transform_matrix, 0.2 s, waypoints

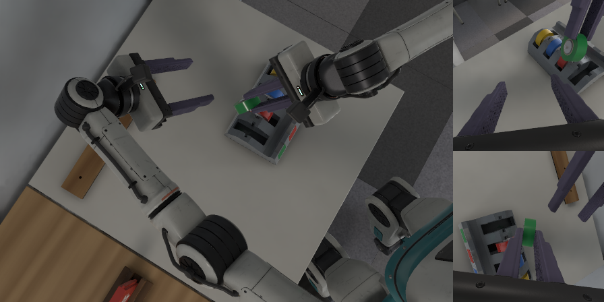R 499 112 150, 36 37 -85, 93 -7 36, 18. L 604 178 125, -9 -72 -69, -99 12 0, 74. Base. Camera 335 297 971, 14 -10 -98, -60 -80 -1
right matrix: -0.074 0.929 0.363 0.499 0.925 -0.072 0.373 0.112 0.373 0.363 -0.854 0.150; gripper: 0.018
left matrix: -0.084 -0.993 -0.089 0.604 -0.682 0.122 -0.721 0.178 0.727 0.000 -0.687 0.125; gripper: 0.074
base: 0.000 0.000 0.000

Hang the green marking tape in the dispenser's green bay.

right matrix: 0.408 0.845 0.346 0.489 0.836 -0.498 0.231 0.122 0.367 0.195 -0.909 0.141; gripper: 0.000
left matrix: -0.084 -0.993 -0.088 0.604 -0.681 0.122 -0.722 0.178 0.727 -0.001 -0.686 0.125
